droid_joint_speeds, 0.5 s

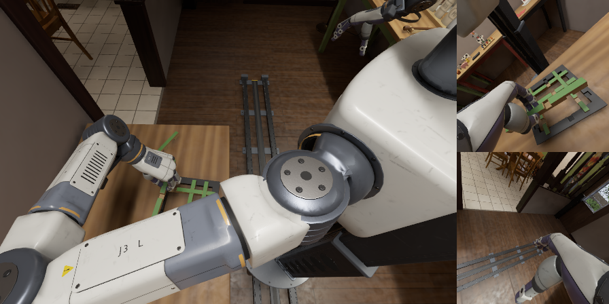R joints 8 144 -53 133 61 5 59, 338 -465 279, 0 0 -100, 100 0 0, 96, tips 15 -12 123, 21 106 124, 4 106 125, -13 107 122, -28 104 102. L joints 79 73 -100 108 112 -83 -108, 358 340 139, 3 8 -100, 75 66 7, 8, tips 15 -37 123, 23 -60 125, 5 -60 124, -10 -43 56, -22 -41 51. Torso joints 746. Base. Camera 64 362 733, 38 -35 -86, -64 -76 3

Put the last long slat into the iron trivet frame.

[0.00, 0.01, 0.00, 0.00, 0.00, 0.01, 0.00, 0.00, 0.000, 0.000, 0.000, 0.000, 0.000, 0.000, 0.000, 0.000, 0.000, 0.000, 0.000, 0.000, 0.000, 0.000, 0.000, 0.18, 0.07, -0.22, 0.04, 0.02, 0.03, -0.07, 1.00, 0.000, 0.000, 0.000, 0.000, 0.000, 0.000, 0.000, 0.000, 0.000, 0.000, 0.000, 0.000, 0.000, 0.000, 0.000, -0.001, 0.000, 0.000, 0.000]
